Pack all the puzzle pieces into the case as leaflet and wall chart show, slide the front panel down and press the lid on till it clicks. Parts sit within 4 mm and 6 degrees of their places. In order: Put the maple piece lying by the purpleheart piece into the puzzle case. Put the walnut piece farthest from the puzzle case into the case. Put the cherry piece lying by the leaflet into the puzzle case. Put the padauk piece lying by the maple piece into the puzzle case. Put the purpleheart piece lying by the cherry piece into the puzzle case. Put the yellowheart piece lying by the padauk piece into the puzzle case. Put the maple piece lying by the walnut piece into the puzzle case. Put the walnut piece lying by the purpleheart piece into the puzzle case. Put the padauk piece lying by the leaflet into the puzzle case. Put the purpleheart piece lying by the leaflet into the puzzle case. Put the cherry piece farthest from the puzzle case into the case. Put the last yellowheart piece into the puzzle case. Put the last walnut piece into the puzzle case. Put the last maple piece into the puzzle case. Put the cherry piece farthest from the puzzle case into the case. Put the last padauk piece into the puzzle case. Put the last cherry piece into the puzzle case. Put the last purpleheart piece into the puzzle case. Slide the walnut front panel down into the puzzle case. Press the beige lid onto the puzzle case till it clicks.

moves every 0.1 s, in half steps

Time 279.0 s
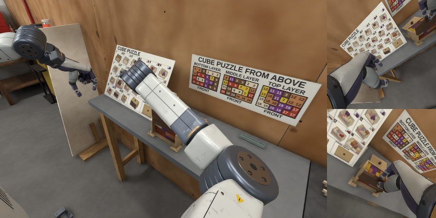C536 R503595372504600500567498574000t515537625i516556626m506544565r490541559l479541553e533567289 L427578390500600500436500424029t515484625i515423626m507457574r491460566l478461560e330542352

hold
hold
hold
R503510498502500503500
R504522495503500505500
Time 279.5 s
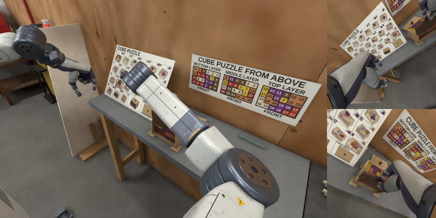C536 R503596372502600501567498574000t515537625i516556626m506544565r490541559l479541553e534568288 L427578390500600500436500424029t515484625i515423626m507457574r491460566l478461560e330542352

R505532497
R502534499501500502500
R500536500
R498536501
R498532501
